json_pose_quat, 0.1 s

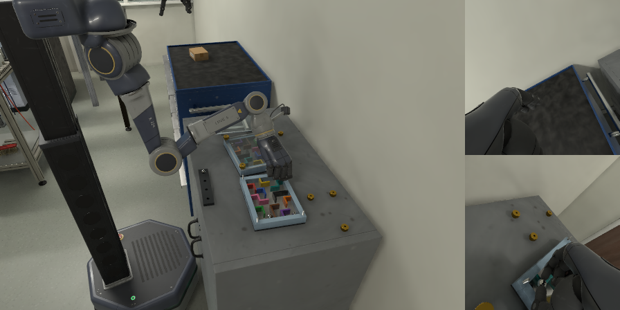R 452 -416 34, 0 0 -100, 12 -99 0, 3, tips 18 33 106, 18 59 108, 7 44 72, -10 41 65, -21 40 58. L 398 311 383, 0 0 -100, -100 0 0, 96, tips 15 12 123, 21 -106 124, 4 -106 125, -13 -107 122, -28 -104 102. Base. Camera 17 -979 643, 36 72 -60, 90 -44 0
{"right": {"position": [0.452, -0.416, 0.034], "rotation": [0.000, 0.998, 0.058, 0.000], "gripper": 0.003, "thumb": [0.018, 0.033, 0.106], "index": [0.018, 0.059, 0.108], "middle": [0.007, 0.044, 0.072], "ring": [-0.010, 0.041, 0.065], "little": [-0.021, 0.040, 0.058]}, "left": {"position": [0.398, 0.311, 0.383], "rotation": [0.001, 0.707, -0.707, -0.001], "gripper": 0.096, "thumb": [0.015, 0.012, 0.123], "index": [0.021, -0.106, 0.124], "middle": [0.004, -0.106, 0.125], "ring": [-0.013, -0.107, 0.122], "little": [-0.028, -0.104, 0.102]}, "base": [0.000, 0.000, 0.000]}

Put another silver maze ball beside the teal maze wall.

{"right": {"position": [0.454, -0.414, 0.030], "rotation": [0.001, 0.998, 0.059, 0.000], "gripper": 0.002, "thumb": [0.018, 0.034, 0.106], "index": [0.018, 0.058, 0.107]}, "left": {"rotation": [0.000, 0.707, -0.707, -0.001]}}
